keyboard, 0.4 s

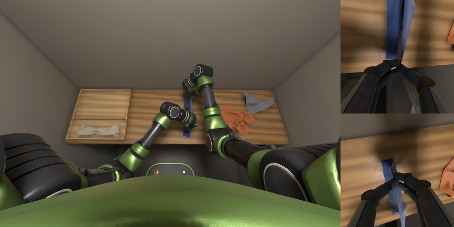R 133 812 485, 17 98 0, 98 -17 -8, 0, tips 0 -6 145, 12 4 147, -12 4 147. L 108 803 273, 17 98 0, 98 -17 -8, 0, tips 0 8 145, 12 -3 147, -12 -3 147. Base. Head 0 66. Camera 918, 0 91 41, 100 0 0

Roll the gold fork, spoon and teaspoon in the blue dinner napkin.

R> a12 f5 w1 q1 l3 L> a14 f5 w1 l3
